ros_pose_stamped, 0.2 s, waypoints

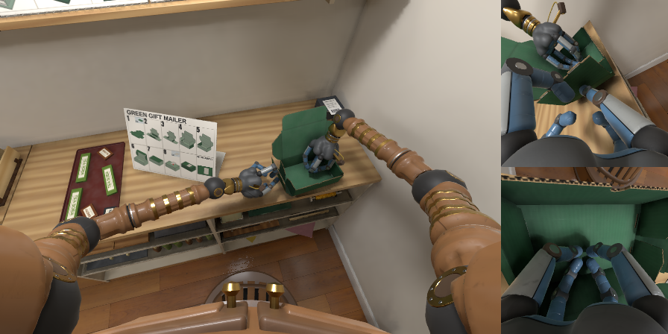R 678 -285 25, -23 26 -94, 46 88 13, 18, tips 0 -19 179, 18 0 178, 0 19 178, -18 -1 178. L 569 -98 96, 36 -85 -38, -92 -40 3, 14, tips 0 -1 178, 35 0 132, 0 -34 132, -34 0 132. Base. Head 1 57. Camera 102 3 922, 54 1 -84, 2 -100 0
right_pose: {position: {x: 0.6776, y: -0.2847, z: 0.0249}, orientation: {x: -0.222, y: -0.958, z: -0.104, w: 0.146}}
right_gripper: {position: 0.0183}
right_thumb: {thumb_x: 0.0000, thumb_y: -0.0193, thumb_z: 0.1792}
right_index: {index_x: 0.0184, index_y: -0.0002, index_z: 0.1783}
right_middle: {middle_x: 0.0001, middle_y: 0.0186, middle_z: 0.1784}
right_ring: {ring_x: -0.0180, ring_y: -0.0007, ring_z: 0.1781}
left_pose: {position: {x: 0.5692, y: -0.0980, z: 0.0960}, orientation: {x: 0.700, y: -0.448, z: 0.458, w: 0.315}}
left_gripper: {position: 0.0141}
left_thumb: {thumb_x: 0.0000, thumb_y: -0.0007, thumb_z: 0.1784}
left_index: {index_x: 0.0347, index_y: 0.0002, index_z: 0.1321}
left_middle: {middle_x: 0.0003, middle_y: -0.0344, middle_z: 0.1320}
left_ring: {ring_x: -0.0345, ring_y: 0.0000, ring_z: 0.1322}
base: {forward: 0.0000, left: 0.0000, turn_left: 0.000}
head: {pan: 0.020, tilt: 0.999}

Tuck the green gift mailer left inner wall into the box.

right_pose: {position: {x: 0.6728, y: -0.2825, z: 0.0092}, orientation: {x: -0.222, y: -0.956, z: -0.104, w: 0.160}}
right_gripper: {position: 0.0227}
right_thumb: {thumb_x: 0.0000, thumb_y: -0.0229, thumb_z: 0.1811}
right_index: {index_x: 0.0187, index_y: -0.0001, index_z: 0.1785}
right_middle: {middle_x: 0.0001, middle_y: 0.0190, middle_z: 0.1786}
right_ring: {ring_x: -0.0530, ring_y: -0.0032, ring_z: 0.1891}
left_pose: {position: {x: 0.5779, y: -0.1226, z: 0.0979}, orientation: {x: 0.718, y: -0.393, z: 0.452, w: 0.355}}
left_gripper: {position: 0.0140}
left_thumb: {thumb_x: 0.0000, thumb_y: -0.0001, thumb_z: 0.1786}
left_index: {index_x: 0.0347, index_y: 0.0009, index_z: 0.1322}
left_middle: {middle_x: 0.0015, middle_y: -0.0344, middle_z: 0.1322}
left_ring: {ring_x: -0.0344, ring_y: 0.0000, ring_z: 0.1322}
base: {forward: 0.0000, left: 0.0001, turn_left: 0.001}
